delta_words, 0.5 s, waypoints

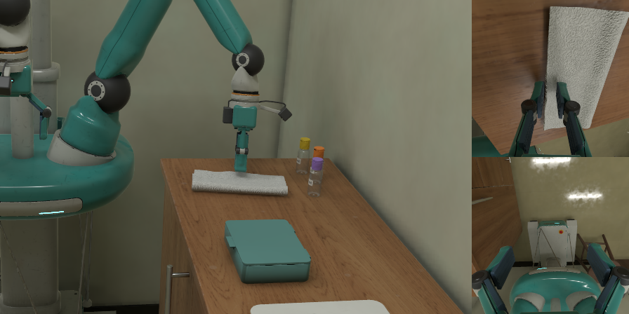R -356 469 1291, 0 100 0, -98 0 -20, 96. L 57 624 1649, 0 98 -21, 4 -21 -98, 17. Camera 1458, 3 35 94, 100 -7 0

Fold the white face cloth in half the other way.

R right 0 L left 3 up 12 away 1 tipaway 1 cw 3 tipright 1 open 6
